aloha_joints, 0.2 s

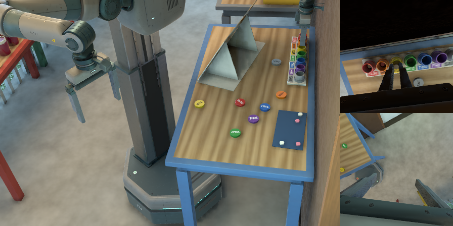R joints 6 110 0 116 111 -87 24, 410 -531 459, 0 0 -100, 0 -100 0, 128. L joints 77 86 -116 100 -99 52 -130, 382 622 76, 0 0 -100, 55 -84 0, 17. Torso joints 880. Base. Camera 1394 -998 1356, -59 44 -67, 67 73 -11
[1.341, 1.509, -2.025, 1.743, -1.729, 0.903, -2.269, 0.13, 0.100, 1.925, 0.003, 2.019, 1.936, -1.513, 0.420, 1.00, 0.880, 0.000, 0.000, 0.000]

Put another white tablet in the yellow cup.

[1.320, 1.491, -2.035, 1.727, -1.734, 0.871, -2.261, 0.00, 0.099, 1.925, 0.004, 2.019, 1.936, -1.513, 0.420, 1.00, 0.880, 0.000, 0.000, 0.000]
